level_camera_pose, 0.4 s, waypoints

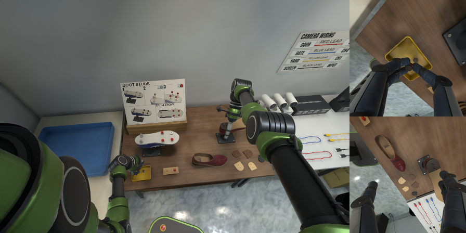R 292 752 504, 0 100 0, 28 0 96, 126, tips 0 -75 146, 12 74 147, -12 74 147. L -229 1002 344, 1 100 0, 63 0 77, 4, tips 0 17 144, 12 -3 144, -12 -6 146. Base. Camera 1841, 0 80 60, 100 0 0
R573688376500600500528500596126t500500500i500500500m500500500 L443751336501600500563500577004t500500500i500500500m500500500 B500500500

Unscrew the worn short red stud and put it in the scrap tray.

L443751336500600499562501578000t500490497i500504498m500512494
